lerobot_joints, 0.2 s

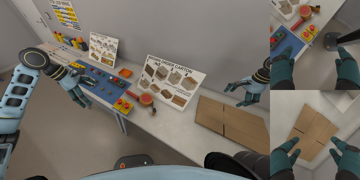R joints 108 98 -102 89 84 -95 -5, 361 -597 1072, 0 -5 -100, 100 -7 1, 81, tips 19 -49 131, 19 48 131, -19 49 131, -19 -49 131. L joints 44 48 -23 113 89 -108 50, 433 192 1123, 0 -42 -91, -100 0 0, 112, tips 19 66 131, 19 -66 131, -19 -66 131, -19 66 131. Torso joints 786. Base. Head -6 50. Camera 129 -9 1482, 64 -7 -77, -10 -99 0
{"right_j1.pos": 107.5, "right_j2.pos": 97.7, "right_j3.pos": -102.0, "right_j4.pos": 89.1, "right_j5.pos": 84.5, "right_j6.pos": -94.5, "right_j7.pos": -4.9, "right_grip.pos": 72, "right_thumb_x.pos": 18.8, "right_thumb_y.pos": -48.6, "right_thumb_z.pos": 131.0, "right_index_x.pos": 18.6, "right_index_y.pos": 48.4, "right_index_z.pos": 130.8, "right_middle_x.pos": -18.6, "right_middle_y.pos": 48.6, "right_middle_z.pos": 131.0, "right_ring_x.pos": -18.6, "right_ring_y.pos": -48.6, "right_ring_z.pos": 131.0, "left_j1.pos": 43.6, "left_j2.pos": 47.6, "left_j3.pos": -22.7, "left_j4.pos": 113.0, "left_j5.pos": 89.4, "left_j6.pos": -107.7, "left_j7.pos": 49.9, "left_grip.pos": 100, "left_thumb_x.pos": 18.6, "left_thumb_y.pos": 66.0, "left_thumb_z.pos": 131.1, "left_index_x.pos": 18.6, "left_index_y.pos": -66.1, "left_index_z.pos": 131.0, "left_middle_x.pos": -18.6, "left_middle_y.pos": -66.1, "left_middle_z.pos": 131.0, "left_ring_x.pos": -18.6, "left_ring_y.pos": 66.0, "left_ring_z.pos": 131.1, "t1.pos": 786.4, "forward.pos": 0.0, "left.pos": 0.0, "turn_left.pos": 0.0, "pan.pos": -6.0, "tilt.pos": 50.0}

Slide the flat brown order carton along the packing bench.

{"right_j1.pos": 108.0, "right_j2.pos": 97.7, "right_j3.pos": -108.4, "right_j4.pos": 83.1, "right_j5.pos": 85.1, "right_j6.pos": -88.9, "right_j7.pos": 2.2, "right_grip.pos": 73, "right_thumb_x.pos": 18.7, "right_thumb_y.pos": -48.8, "right_thumb_z.pos": 131.0, "right_index_x.pos": 18.6, "right_index_y.pos": 48.4, "right_index_z.pos": 130.5, "right_middle_x.pos": -18.6, "right_middle_y.pos": 48.5, "right_middle_z.pos": 130.8, "right_ring_x.pos": -18.6, "right_ring_y.pos": -48.5, "right_ring_z.pos": 130.7, "left_j1.pos": 43.4, "left_j2.pos": 47.7, "left_j3.pos": -22.8, "left_j4.pos": 113.0, "left_j5.pos": 89.2, "left_j6.pos": -107.5, "left_j7.pos": 49.7, "left_grip.pos": 100, "left_thumb_x.pos": 18.6, "left_thumb_y.pos": 66.1, "left_thumb_z.pos": 131.0, "left_index_x.pos": 18.6, "left_index_y.pos": -66.2, "left_index_z.pos": 131.0, "left_middle_x.pos": -18.6, "left_middle_y.pos": -66.2, "left_middle_z.pos": 131.0, "left_ring_x.pos": -18.6, "left_ring_y.pos": 66.2, "left_ring_z.pos": 131.0, "t1.pos": 788.0, "forward.pos": -0.1, "left.pos": -0.1, "turn_left.pos": 0.0, "pan.pos": -6.0, "tilt.pos": 49.9}
